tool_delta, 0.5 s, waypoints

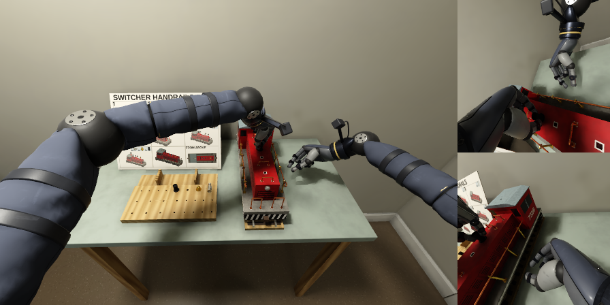R 228 485 485, -74 59 -31, -17 29 94, 4, tips 15 32 125, 16 60 125, 6 43 74, -10 40 66, -21 39 59. L 105 397 501, -9 99 11, -66 2 -75, 3, tips 15 -34 124, 16 -58 125, 7 -45 64, -10 -43 58, -22 -41 52. Base. Camera 1372, 0 65 76, 100 0 0

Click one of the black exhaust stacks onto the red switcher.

R500500500500500500501t500500499i500500500m500500499r500500500l500500500 L501501505500500500497t502484495i503515494m500500499r500500498l500500499 B500500500
